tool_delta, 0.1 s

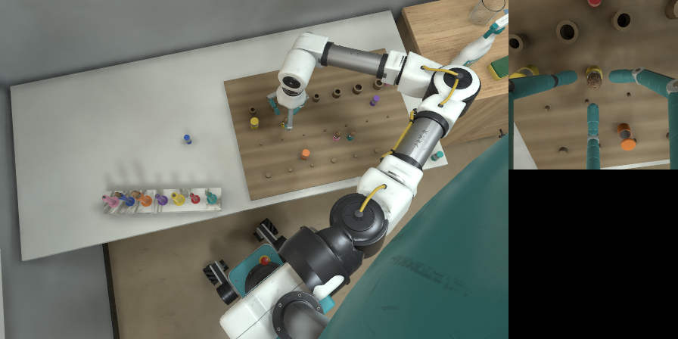R 103 1135 480, 0 100 0, 88 0 -47, 45, tips 0 -29 199, 25 14 199, -25 14 199. Base. Camera 1212, 0 97 26, 100 0 0

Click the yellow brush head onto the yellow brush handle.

R501501516t500500500i500500500m500500500 B500500500
